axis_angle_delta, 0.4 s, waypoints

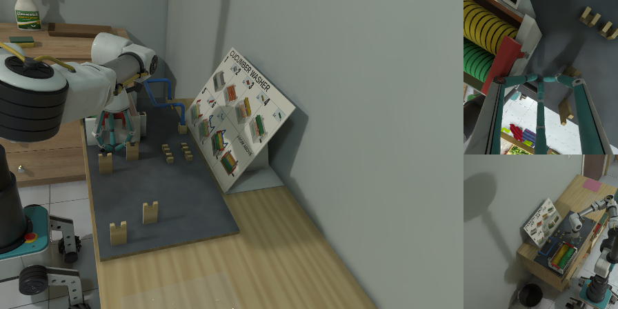R 366 -195 39, 0 14 -99, -4 -99 -14, 13, tips 0 -16 200, 9 9 200, -10 5 199. Base. Camera 245 -1051 635, 42 71 -57, 90 -41 16

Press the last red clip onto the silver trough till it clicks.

position: 1.1 -0.5 1.4; rotation: -0.88 0.18 -0.44 0.4; gripper: 1.5; thumb: 0.0 0.4 -0.1; index: 0.4 0.4 0.1; middle: 0.0 0.0 0.0
base: 0.0 0.0 0.0
